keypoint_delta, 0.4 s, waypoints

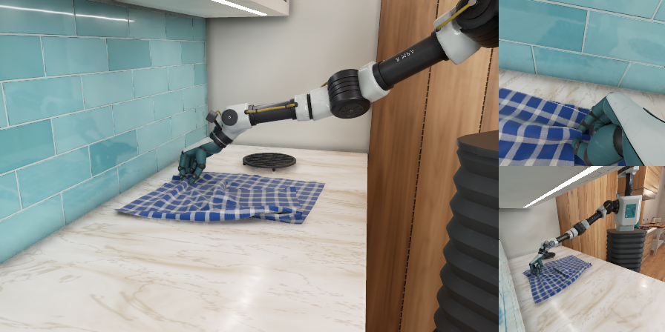R -172 363 1116, -21 89 -41, -88 1 48, 0, tips 15 38 122, 16 57 123, 7 44 68, -10 41 60, -21 40 55. Camera 376, 0 27 96, 100 0 0

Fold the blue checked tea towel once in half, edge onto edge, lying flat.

R501497500500501499500501499t502513496i502489497m500500495r500500497l500500498
